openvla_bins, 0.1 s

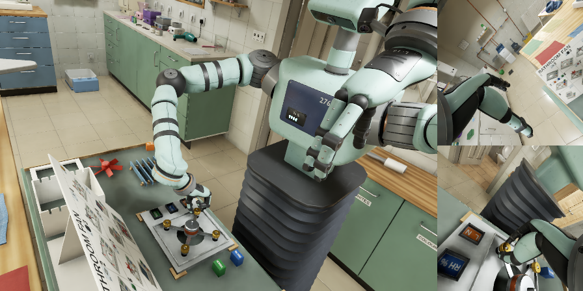R -64 194 860, -14 85 51, 91 -9 40, 9, tips 13 24 105, 13 55 105, 5 36 62. L 130 7 308, -14 85 50, 75 -24 62, 81, tips 13 10 103, 18 -89 104, 3 -90 105. Base. Camera 1512, 14 -85 -51

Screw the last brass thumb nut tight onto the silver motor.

128 128 128 124 157 145 0 129 140 121 130 118 121 128 128 126 128 128 128 128 128 128 255 128 128 128 128 128 128 128 128 128 128 128 128
